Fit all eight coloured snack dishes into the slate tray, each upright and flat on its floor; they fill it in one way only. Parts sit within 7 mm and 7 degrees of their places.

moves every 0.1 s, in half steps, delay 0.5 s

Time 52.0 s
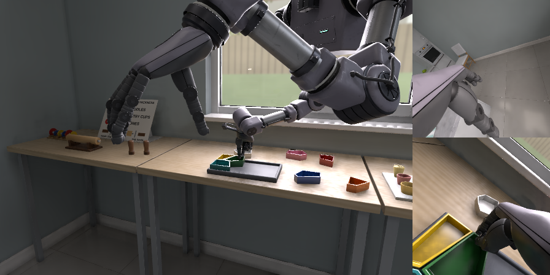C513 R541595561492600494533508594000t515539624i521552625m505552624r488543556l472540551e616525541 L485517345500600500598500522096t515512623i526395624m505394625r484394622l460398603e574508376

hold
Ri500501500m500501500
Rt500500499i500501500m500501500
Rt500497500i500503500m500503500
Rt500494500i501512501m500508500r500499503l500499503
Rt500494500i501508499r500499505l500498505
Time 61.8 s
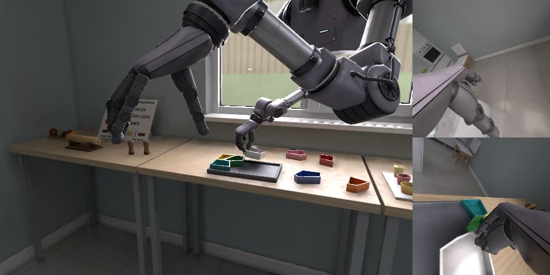C513 R546584551500600501404500472000t515538624i521552625m505551624r488542556l472540551e640499571 L485517345500600500598500522096t515512623i526395624m505394625r484394622l460398603e574508376

R502502486499492498500
hold
hold
hold
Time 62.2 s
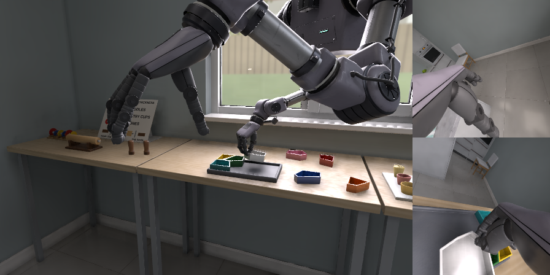C513 R547584539500600502414501449000t515538624i521552625m505551624r488542556l472540551e640504562 L485517345500600500598500522096t515512623i526395624m505394625r484394622l460398603e574508376

hold
hold
hold
R500502500503500496500
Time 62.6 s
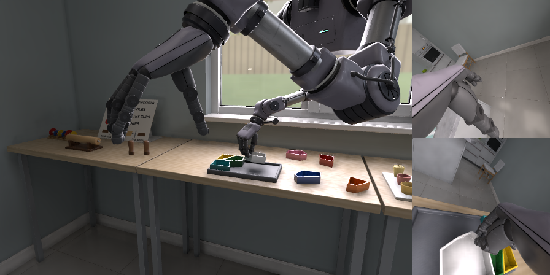C513 R548585536500600501417501444000t515538624i521552625m505551624r488542556l472540551e640505561 L485517345500600500598500522096t515512623i526395624m505394625r484394622l460398603e574508376

R498504501503500494500
R497508499504500491500
R497510499505500488500
R496510497504502487500
R495510496504502487500
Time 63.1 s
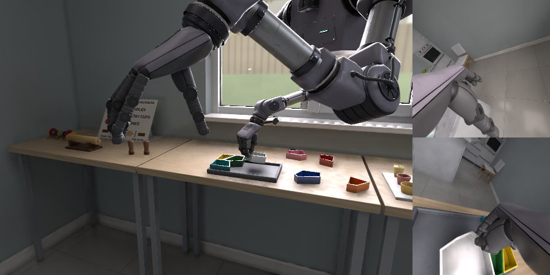C513 R548585536501600502417502444000t515538624i521552625m505551624r488542556l472540551e640506560 L485517345500600500598500522096t515512623i526395624m505394625r484394622l460398603e574508376

R496508497505502488500
R498506496504500491500
R499504498502500495500
R500504500
